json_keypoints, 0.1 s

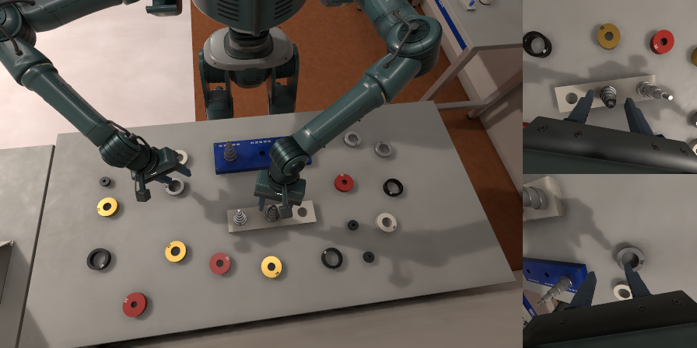R 409 -249 72, -6 35 -94, 16 -92 -35, 50. L 541 2 101, 23 -10 -97, -34 -94 1, 54. Base. Camera 729 -79 787, -39 8 -92, 13 99 3
{"right": {"points": [415.9, -290.9, 184.2, 403.5, -216.9, 84.1, 414.7, -281.7, 59.5]}, "left": {"points": [513.1, 13.9, 217.3, 528.4, -32.9, 101.7, 553.6, 37.0, 100.6]}, "base": [0.0, 0.0, 0.000]}

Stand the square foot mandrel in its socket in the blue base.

{"right": {"points": [415.9, -290.8, 184.2, 403.5, -216.8, 84.1, 414.6, -281.6, 59.5]}, "left": {"points": [512.7, 13.1, 192.5, 528.5, -33.0, 77.0, 553.2, 35.3, 75.9]}, "base": [-0.1, 0.0, 0.000]}
